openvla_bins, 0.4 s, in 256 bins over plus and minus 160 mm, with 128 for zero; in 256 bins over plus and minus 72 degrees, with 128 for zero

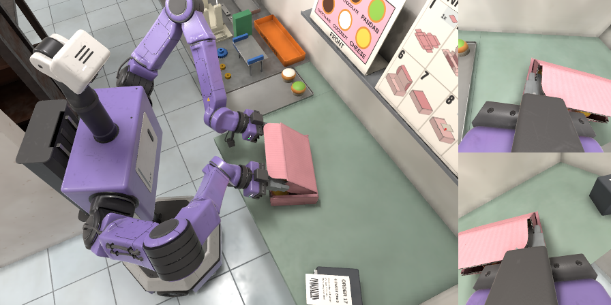R 162 101 978, 91 22 34, -3 88 -47, 2. L 159 -69 1083, 91 18 37, 7 83 -56, 2. Base. Camera 1018, -8 -52 -85

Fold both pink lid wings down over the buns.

128 128 129 128 129 127 0 127 129 129 128 129 128 0 128 128 128
